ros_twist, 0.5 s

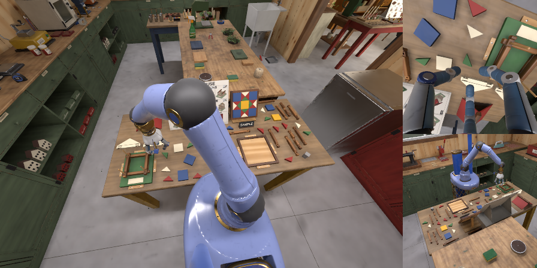R 391 317 142, 1 -1 -100, 23 97 -1, 40, tips 0 -28 146, 24 14 146, -24 14 147. Base. Head -8 55. Camera 11 141 768, 57 -8 -82, -14 -99 0

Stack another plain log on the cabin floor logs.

twist: {linear: {x: 0.069, y: -0.259, z: -0.036}, angular: {x: 0.02, y: 0.01, z: -0.62}}
gripper: {position: 0.040}
thumb: {thumb_x: 0.000, thumb_y: 0.000, thumb_z: 0.000}
index: {index_x: 0.000, index_y: 0.000, index_z: 0.000}
middle: {middle_x: 0.000, middle_y: 0.000, middle_z: 0.000}
cmd_vel: {linear: {x: 0.000, y: 0.000}, angular: {z: 0.000}}
head: {pan: 0.00, tilt: 0.00}
